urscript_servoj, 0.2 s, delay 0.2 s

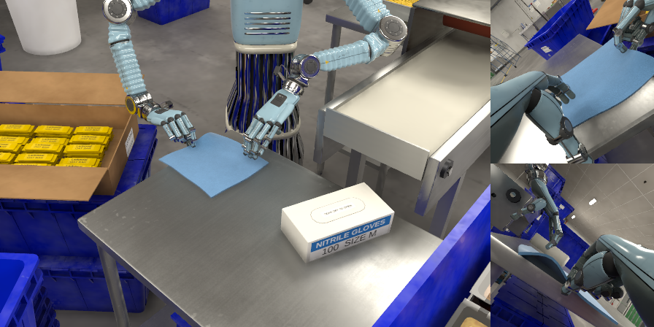R joints 24 69 -79 82 53 55 7, 439 -253 13, 46 40 -79, 60 52 61, 0, tips 18 77 127, 17 100 126, 6 67 82, -9 63 68, -20 61 60. L joints 49 42 -64 107 35 -47 35, 487 -35 51, -7 3 -100, -70 71 7, 108, tips 16 -23 126, 25 -155 127, 6 -155 127, -11 -156 122, -28 -156 103. Torso joints 388. Camera 1676 -138 881, -79 3 -61, 4 100 0
servoj([0.4190, 1.2079, -1.3782, 1.4262, 0.9200, 0.9684, 0.1256]) # right
rq_move(255) # right
set_thumb([0.018, 0.077, 0.127]) # right
set_index([0.017, 0.100, 0.126]) # right
set_middle([0.006, 0.067, 0.082]) # right
set_ring([-0.009, 0.063, 0.068]) # right
set_little([-0.020, 0.061, 0.060]) # right
servoj([0.8508, 0.7278, -1.1246, 1.8641, 0.6037, -0.8201, 0.6108]) # left
rq_move(0) # left
set_thumb([0.016, -0.023, 0.126]) # left
set_index([0.025, -0.155, 0.127]) # left
set_middle([0.006, -0.155, 0.127]) # left
set_ring([-0.011, -0.156, 0.122]) # left
set_little([-0.028, -0.156, 0.103]) # left
set_torso([0.388])

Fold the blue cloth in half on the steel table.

servoj([0.4196, 1.2079, -1.3784, 1.4254, 0.9195, 0.9678, 0.1268]) # right
set_thumb([0.018, 0.091, 0.121]) # right
set_index([0.021, 0.081, 0.122]) # right
set_middle([0.008, 0.065, 0.078]) # right
set_ring([-0.009, 0.062, 0.063]) # right
set_little([-0.020, 0.061, 0.055]) # right
servoj([0.8463, 0.7267, -1.1256, 1.8602, 0.6000, -0.8147, 0.6091]) # left
